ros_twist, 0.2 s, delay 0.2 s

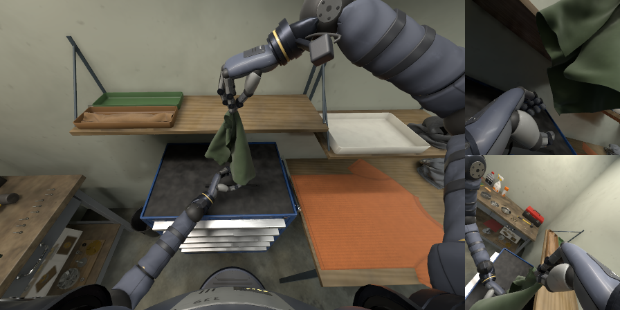R 461 0 1442, 6 21 -97, 5 97 22, 0, tips 13 42 124, 22 47 125, 3 52 126, -13 47 121, -27 49 109. L 496 -20 1076, 27 -95 -16, -92 -20 -33, 46, tips 15 -16 125, 21 -77 126, 4 -78 125, -12 -78 121, -27 -80 109. Base. Head 0 49. Camera 129 0 1645, 66 0 -75, 0 -100 0

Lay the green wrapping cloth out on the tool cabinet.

right_twist: {linear: {x: 0.000, y: 0.000, z: 0.000}, angular: {x: 0.00, y: 0.00, z: 0.00}}
right_gripper: {position: 0.000}
right_thumb: {thumb_x: 0.000, thumb_y: 0.000, thumb_z: 0.000}
right_index: {index_x: 0.000, index_y: 0.000, index_z: 0.000}
right_middle: {middle_x: 0.000, middle_y: 0.000, middle_z: 0.000}
right_ring: {ring_x: 0.000, ring_y: 0.000, ring_z: 0.000}
right_little: {little_x: 0.000, little_y: 0.000, little_z: 0.000}
left_twist: {linear: {x: 0.016, y: -0.026, z: 0.066}, angular: {x: -0.01, y: 0.00, z: -0.03}}
left_gripper: {position: 0.046}
left_thumb: {thumb_x: 0.000, thumb_y: 0.000, thumb_z: 0.000}
left_index: {index_x: 0.000, index_y: 0.000, index_z: 0.000}
left_middle: {middle_x: 0.000, middle_y: 0.000, middle_z: 0.000}
left_ring: {ring_x: 0.000, ring_y: 0.000, ring_z: 0.000}
left_little: {little_x: 0.000, little_y: 0.000, little_z: 0.000}
cmd_vel: {linear: {x: 0.000, y: 0.000}, angular: {z: 0.00}}
head: {pan: 0.00, tilt: 0.00}
